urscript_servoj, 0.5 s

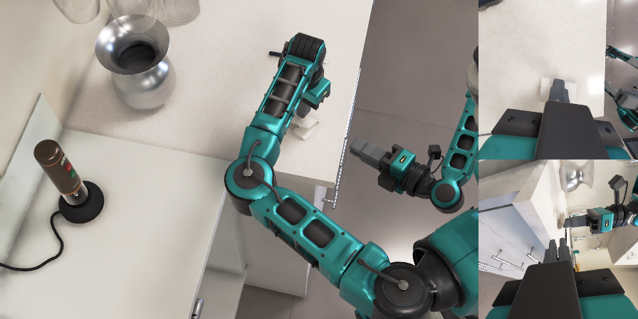R joints 73 12 -124 124 155 100 -159, 388 34 931, 93 34 -15, 14 5 99, 7. L joints 85 20 -86 76 85 -91 -15, 524 80 938, 0 0 -100, -94 -34 0, 0. Torso joints 200. Camera -94 521 2168, 42 -19 -89, -51 -86 -6
servoj([1.2680, 0.2155, -2.1662, 2.1697, 2.7104, 1.7439, -2.7751]) # right
rq_move(235) # right
servoj([1.4843, 0.3521, -1.5042, 1.3243, 1.4833, -1.5840, -0.2542]) # left
rq_move(255) # left
set_torso([0.200])

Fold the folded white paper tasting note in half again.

rq_move(232) # right
servoj([1.4623, 0.3466, -1.5121, 1.3126, 1.4677, -1.5640, -0.2602]) # left
